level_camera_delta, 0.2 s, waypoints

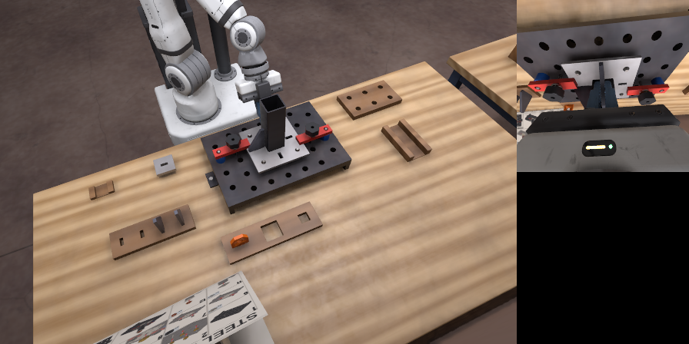R -9 630 590, 16 90 -39, 92 0 39, 7. Base. Camera 1522, -4 83 55, 100 5 0

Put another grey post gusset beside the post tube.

R500501500501501499512
